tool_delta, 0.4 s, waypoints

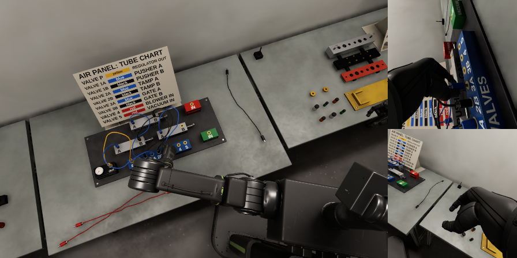R 644 840 348, -38 91 -18, -42 0 91, 15, tips 13 20 105, 13 58 105, 6 37 62, -8 34 55, -18 33 50. L -145 1148 325, -49 70 52, -64 12 -76, 3, tips 11 -29 105, 13 -51 106, 6 -38 54, -8 -36 47, -19 -35 43. Base. Camera 1220, -1 94 35, 100 1 0

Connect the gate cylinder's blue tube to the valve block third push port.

R500500500500500500499t500501500i500500500m500500500r500500499l500500499 L502502502499500500497t503483494i503517494m500500500r500500500l500500500 B500500500
